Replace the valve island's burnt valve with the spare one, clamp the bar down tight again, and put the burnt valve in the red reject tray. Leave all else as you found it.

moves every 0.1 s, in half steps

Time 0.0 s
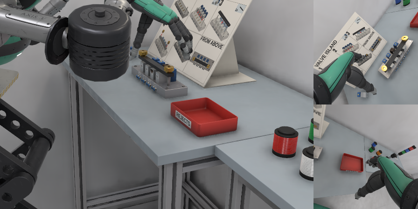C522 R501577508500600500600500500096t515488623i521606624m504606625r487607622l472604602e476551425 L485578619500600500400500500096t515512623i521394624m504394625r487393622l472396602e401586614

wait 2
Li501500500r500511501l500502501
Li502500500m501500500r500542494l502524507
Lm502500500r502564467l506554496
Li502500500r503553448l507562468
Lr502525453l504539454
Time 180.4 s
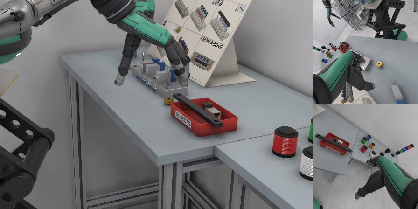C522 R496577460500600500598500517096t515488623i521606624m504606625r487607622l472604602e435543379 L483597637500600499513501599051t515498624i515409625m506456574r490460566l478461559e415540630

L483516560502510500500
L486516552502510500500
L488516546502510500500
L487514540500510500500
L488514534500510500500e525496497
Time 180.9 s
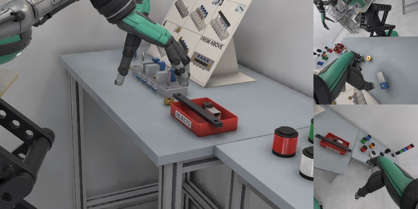C522 R496577460500600500598500517096t515488623i521606624m504606625r487607622l472604602e435543379 L479601650500600499522501598051t515498624i515409625m506456574r490460566l478461559e421540630

L492516529502510500500e528492496
L494518525502510500500
L493522521502508500500
L494524519502510500500
L496522518500510500500
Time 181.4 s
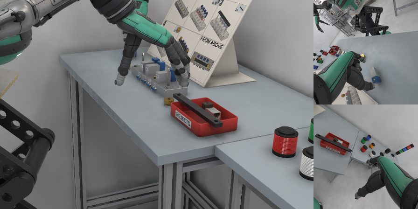C522 R496577460500600500598500517096t515488623i521606624m504606625r487607622l472604602e435543379 L477606657500600500530500595051t515498624i515409625m506456574r490460566l478461559e427540628

L498524510
L499524504
L500520500
L500514500
hold
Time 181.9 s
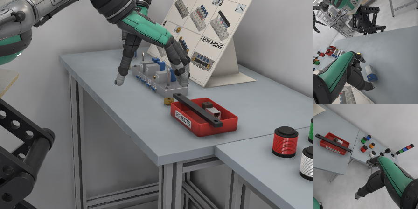C522 R496577460500600500598500517096t515488623i521606624m504606625r487607622l472604602e435543379 L476612658500600500533500595051t515498624i515409625m506456574r490460566l478461559e431542627

L500502500
hold
hold
L500508502t500499500i500501500
L500516502500498500500t501492501i501508501m500500499r500499499l500500499
L500518502t500498500i500502500m500500501r500499500l501500500
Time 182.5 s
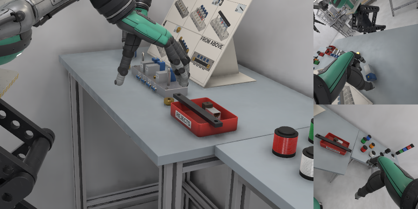C522 R496577460500600500598500517096t515488623i521606624m504606625r487607622l472604602e435543379 L476614658500600500532500595048t515497625i515410626m506456574r490460566l478461559e432543626

L500516500t501494500i501506500m500500499
L500512500t501486499i501513499m500500497r500500498l501500498
L498508500t500498500i500502500m500499500r500501500l500500501
Lt499505500i499494500m500500501l500500501
Lt499508500i499491500
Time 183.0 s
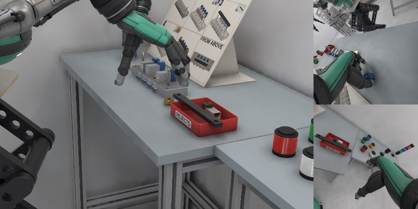C522 R496577460500600500598500517096t515488623i521606624m504606625r487607622l472604602e435543379 L476617658500600500532500595040t515491625i515416626m506456573r490460565l479461559e433544626

Lr500500501
Lt500497500i500503500
Li500503500
Li500503500
Lt500497500i500504500
Lt500497500
Li500504500
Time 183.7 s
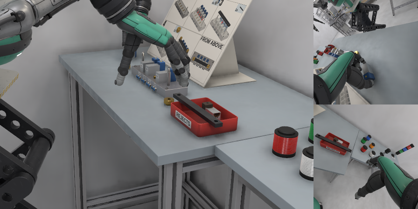C522 R496577460500600500598500517096t515488623i521606624m504606625r487607622l472604602e435543379 L476617658500600500532500595038t515490625i515417626m506456574r490460566l479461560e433544626

Lt500497500i500504500
Lt500497500i500504500
Lt500502500i500505500
Lt501493499i501508499m500500499r500499499l500500499
Lt502482497i502518497m500500497r500500497l500500497
Lt502472495i503524495
Lm500500497r500500497l501500497
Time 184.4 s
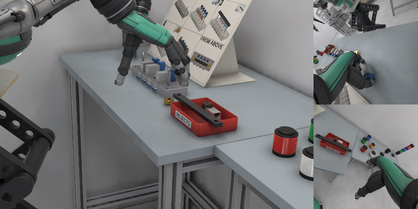C522 R496577460500600500598500517096t515488623i521606624m504606625r487607622l472604602e435543379 L476617658500600500532500595034t515488624i515421625m506456572r490460564l479461558e433544626

Lt502472495i503527494m500500497r500500497l501499497
Lm500500497r500500497
Lm500500497r500500497l500500498
Lm500500497r500500497l500500498
L500496500
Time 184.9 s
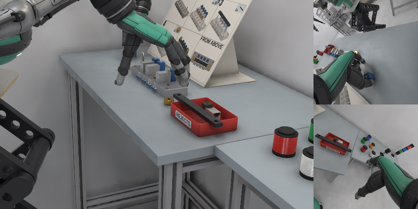C522 R496577460500600500598500517096t515488623i521606624m504606625r487607622l472604602e435543379 L476617658500600500532500595034t515487624i516422625m506456567r490460560l479460554e433544626

L500492500m500500497r500499498l500499498
L500482500
L500472500
L500468498500504500500m500499498r500499499l500499499
L501470494500510500500
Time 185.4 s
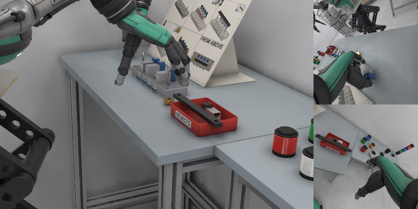C522 R496577460500600500598500517096t515488623i521606624m504606625r487607622l472604602e435543379 L476612659500600500533500595034t515487624i516422625m506456564r490459558l478459552e431542627

L502472490500516500500
L503470486500518500500r499499499l500500499
L504470482500520500500
L502468480500520500500
L503468476500518500500
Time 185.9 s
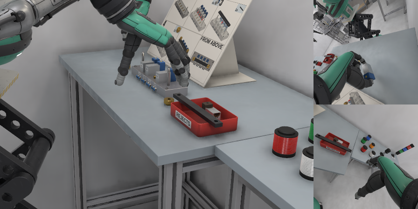C522 R496577460500600500598500517096t515488623i521606624m504606625r487607622l472604602e435543379 L477604655500600500548500588034t515487624i516422625m506455563r490458556l478458551e428539628

L505470468500518500500
L507472459500518502500
L509470449500518502500
L515470440500518500500
L518472430500518500500
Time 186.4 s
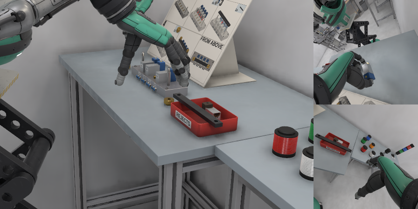C522 R496577460500600500598500517096t515488623i521606624m504606625r487607622l472604602e435543379 L480597643500600501561500579034t515487624i516422625m506455563r490458556l478458551e424538629

L522476421498518500500
L525484417498518500500
L527490418498518502500
L528496418500520502500
L529498416498520500500
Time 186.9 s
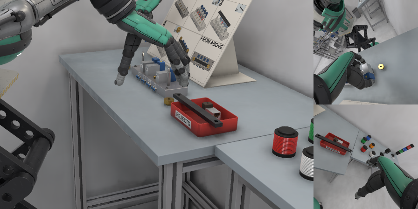C522 R496577460500600500598500517096t515488623i521606624m504606625r487607622l472604602e435543379 L487593623500600500574500567034t515487624i516422625m506455563r490458556l478458551e427537628

L529500416498518500500e536486487
L528502418498518500500t503472495r500499499e538484484
L528502420500518500500e543486481
L527502426500518500500e544490479
L528502430498518500500e544492477
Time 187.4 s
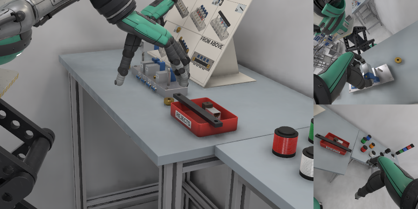C522 R496577460500600500598500517096t515488623i521606624m504606625r487607622l472604602e435543379 L494594601499600501584500554034t516487625i516421625m506455563r490457556l478458551e438533623

L527504436498518500500e544492475
L525508444498518500500
L521510453500514498500
L516510465
L510512474500502500500
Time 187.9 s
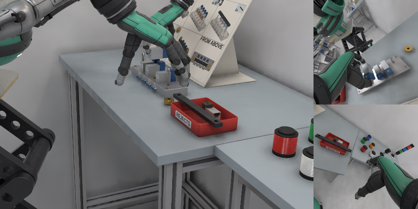C522 R496577460500600500598500517096t515488623i521606624m504606625r487607622l472604602e435544379 L501596588500600500591500542034t516487625i516421625m506455563r490457556l478458551e448532618

L508516483
L505520487
L504522491
L501524494
L500524498
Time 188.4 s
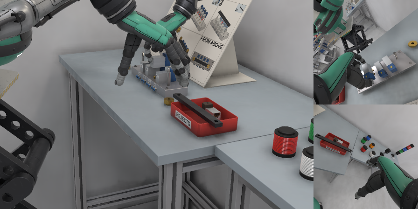C522 R496577460500600500598500517096t515488623i521606624m504606625r487607622l472604602e435544379 L502602584499600500591500542034t516487625i516421625m506455563r490457556l478458551e451534616

L500522500
L500520502
L500516502
L498512500e498498500
L498508500e498496500
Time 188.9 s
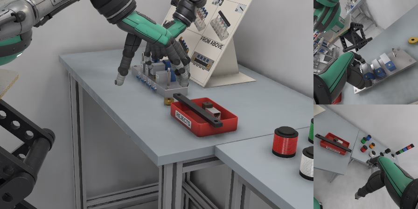C522 R496577460500600500598500517096t515488623i521606624m504606625r487607622l472604602e435543379 L502607585500600500591500542034t516487625i516421625m506455563r490457556l478458551e452536615

Le502498498
hold
hold
hold
L500500500
L500502498
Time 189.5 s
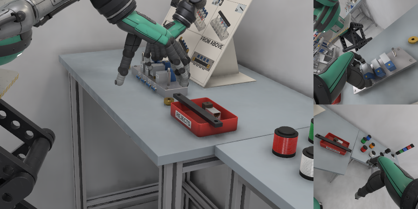C522 R496577460500600500598500517096t515488623i521606624m504606625r487607622l472604602e435543379 L502608585500600500591500542034t516487625i516421625m506455563r490457556l478458551e452536615

L500504498
L500506500
L500506500
L500506500
L500506500
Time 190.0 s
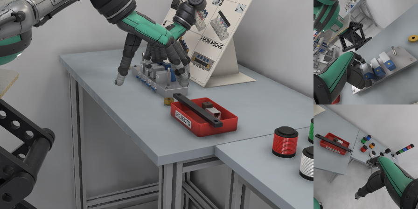C522 R496577460500600500598500517096t515488623i521606624m504606625r487607622l472604602e435543379 L502609585500600500591500542034t516487625i516421625m506455563r490457556l478458551e452536615

L498506500
L498504500
L500504500
L500504500
L500504500
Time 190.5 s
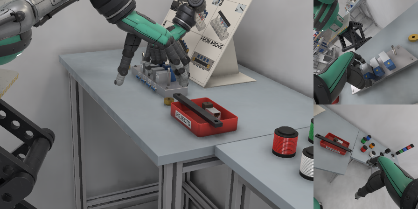C522 R496577460500600500598500517096t515488623i521606624m504606625r487607622l472604602e435543379 L502610584500600500591500542034t516487625i516421625m506455563r490457556l478458551e453537615

hold
hold
L500508502t504466492i503532491
L500510502t504464491i503534490
L500510502
L500512502500500500500
hold
hold
L500514502
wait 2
L500510502
L500506502
L500504502
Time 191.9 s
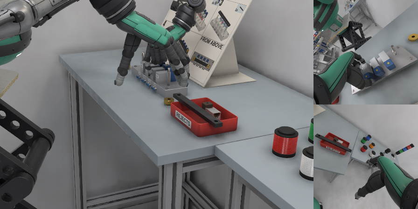C522 R496577460500600500598500517096t515488623i521606624m504606625r487607622l472604602e435544379 L502610584500600500591500542033t516487624i516421625m506455563r490457556l478458551e452537615

L500502500t502473495i502527494
Lt500491499i500509499
Lt500501500i500499500
Lt500501500
Lt500502500i501498500
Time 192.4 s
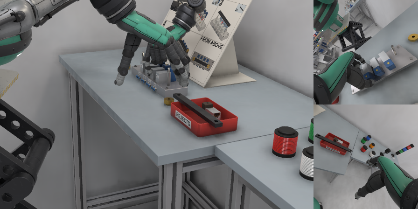C522 R496577460500600500598500517096t515488623i521606624m504606625r487607622l472604602e435543379 L502610584500600500591500542037t516489625i516419625m506455563r490457556l478458551e452537615

Lt500502500
Lt500506500i500495500m500500502r500501501l500501501
Lt499507500i499491500m500501506r500501502
Lt499505500i499493500r500502506l501502505
Lt499502500i499497500m500500506r500501505l501501504
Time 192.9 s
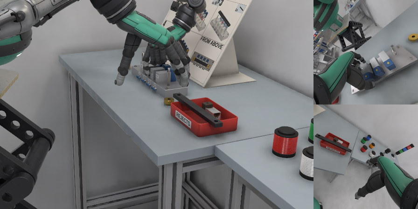C522 R496577460500600500598500517096t515488623i521606624m504606625r487607622l472604602e435543379 L502611585500600500591500542047t515496625i515411625m506456568r490459559l478460554e452537615

L498498500m500500506l501502504
L498490502t500499500r500502503l501500505
L500480502r500501503
L500470500m500500501r500501503
L500466498m500500501l500500501
